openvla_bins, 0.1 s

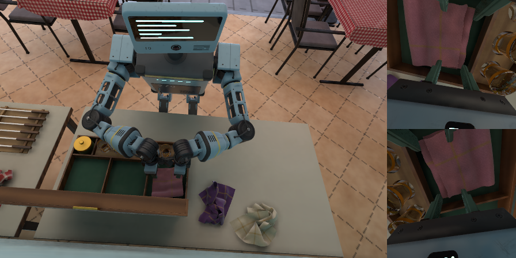R -182 202 980, 1 58 81, -5 81 -58, 46. L -72 203 985, -14 56 82, 5 -82 57, 46. Base. Camera 1022, 6 -50 -86

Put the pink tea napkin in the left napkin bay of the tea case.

128 125 123 128 128 128 107 128 126 123 128 128 128 107 128 128 128
